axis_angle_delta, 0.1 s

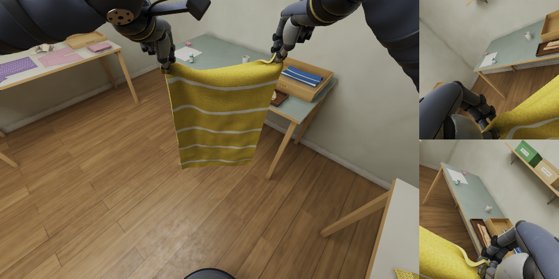R 545 -162 617, 21 0 -98, 98 0 21, 0, tips 19 44 123, 25 54 125, 7 51 123, -10 43 56, -22 42 51. L 544 101 593, 21 0 -98, -98 0 -21, 1, tips 17 -41 122, 23 -58 126, 5 -56 124, -10 -43 56, -22 -42 51. Base. Head 0 49. Camera 128 1 802, 66 0 -75, 0 -100 0

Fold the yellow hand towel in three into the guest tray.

right position: 0.0 -0.1 0.0; thumb: -0.1 2.0 -1.0; index: -0.4 -1.2 -0.5; middle: -0.1 -0.7 -0.4; ring: 0.0 0.0 0.0; little: 0.0 0.0 0.0
left position: 0.0 -0.2 0.0; rotation: 0.50 0.35 0.79 0.1; gripper: 0.0; thumb: 0.1 -1.9 -0.9; index: -0.2 1.4 -0.5; middle: 0.0 1.0 -0.5; ring: 0.0 0.0 0.1; little: 0.0 0.0 0.0
base: 0.0 0.0 0.6
